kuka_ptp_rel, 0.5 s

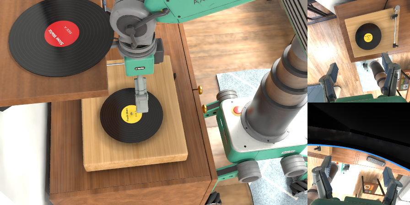R joints 150 10 8 100 -16 -51 12, 509 -297 290, 0 0 -100, 0 -100 0, 116. L joints 151 -4 14 94 -5 -57 17, 515 171 326, 0 0 -100, 0 -100 0, 104. Torso joints 229. Camera 554 585 956, -9 -50 -86, -99 14 2

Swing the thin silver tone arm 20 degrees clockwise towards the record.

R: PTP_REL {A1 -0.03, A2 -0.07, A3 0.04, A4 -0.08, A5 0.02, A6 -0.07, A7 0.04}
L: PTP_REL {A1 -1.65, A2 -7.76, A3 7.00, A4 0.76, A5 2.48, A6 4.23, A7 8.50}
L: GRIP(43.5)
